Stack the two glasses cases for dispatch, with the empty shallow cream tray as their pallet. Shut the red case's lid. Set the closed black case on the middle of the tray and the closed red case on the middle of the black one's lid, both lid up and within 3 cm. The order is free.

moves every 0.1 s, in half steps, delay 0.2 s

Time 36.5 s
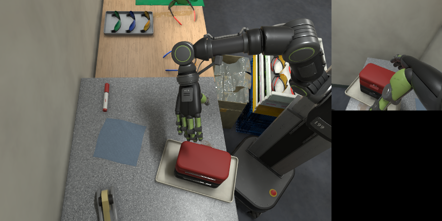C561 R534668335547586483472497404084t516483607i525615600m507617605r488617600l467610581e592616370

done
